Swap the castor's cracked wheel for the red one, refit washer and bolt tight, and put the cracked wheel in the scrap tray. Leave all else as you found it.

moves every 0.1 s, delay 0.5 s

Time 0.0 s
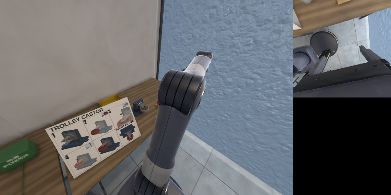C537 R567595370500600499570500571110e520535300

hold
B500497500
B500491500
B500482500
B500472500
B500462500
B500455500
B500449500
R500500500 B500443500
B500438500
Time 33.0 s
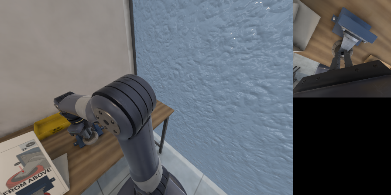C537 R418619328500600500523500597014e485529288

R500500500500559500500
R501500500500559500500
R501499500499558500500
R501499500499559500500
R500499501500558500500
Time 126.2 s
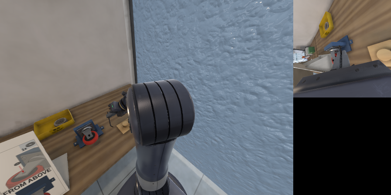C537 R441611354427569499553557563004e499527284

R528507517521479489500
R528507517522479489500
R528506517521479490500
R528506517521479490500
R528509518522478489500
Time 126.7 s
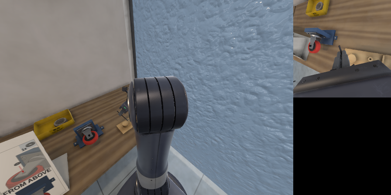C537 R457615363442582502526516595004e499528288

R527513518522478489500
R524520516520479490500
R522527514520480490500
R518529512517484492500
R514529509513487493500
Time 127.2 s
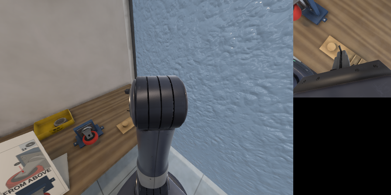C537 R473619372456589515484475596004e500528289

R508524505508492495500
R504518502505496497500
R502510501
R500507500
hold
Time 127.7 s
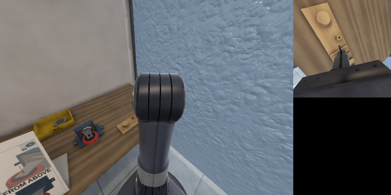C537 R484632380463587531446452570004e502529296

hold
hold
hold
R500500500500500500515
R500500500500500500509
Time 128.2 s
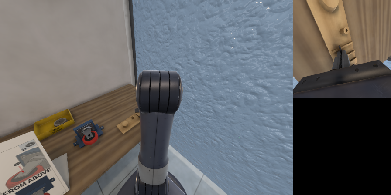C537 R486640381464587535441450563004e502530300

hold
hold
R501499500
R502496499
R503492497
R504487495
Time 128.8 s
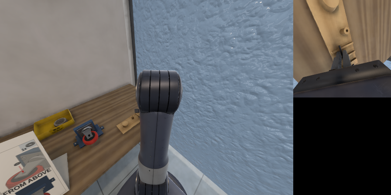C537 R486640381464587535441450563013e502530300

R505481495500500500540
R505473495500500500540
R505467495500499500540
R504461495500499500535
R503459496
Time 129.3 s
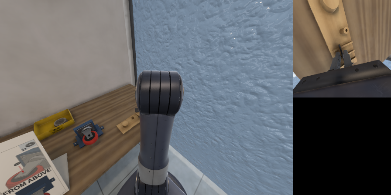C537 R487637380464587535441450563013e502529297

R503460497
R502464498
R502472499
R501480499
R501490499
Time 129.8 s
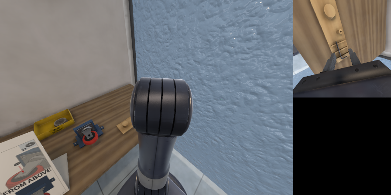C537 R490618377464587535440450563051e501527283

R500497500
hold
hold
hold
hold
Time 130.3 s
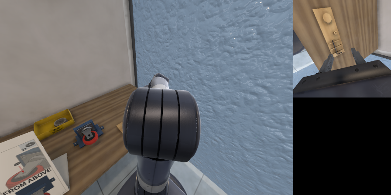C537 R491604377464587535440450563059e500527276

hold
hold
hold
hold
hold
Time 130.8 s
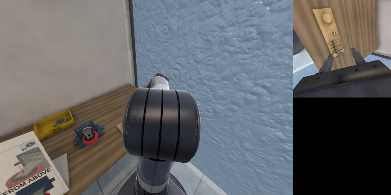C537 R491604377464587535440450563059e500527277

hold
hold
hold
hold
hold
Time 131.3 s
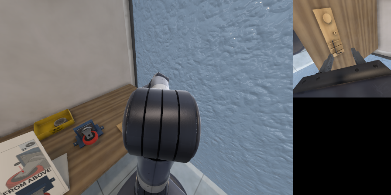C537 R491604377464587535440450563059e500527277

done
